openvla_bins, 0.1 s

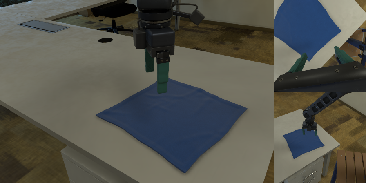R 42 -35 545, 4 85 53, 21 51 -83, 92. Camera 441, -4 -85 -53

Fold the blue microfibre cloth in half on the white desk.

137 133 132 128 121 124 190
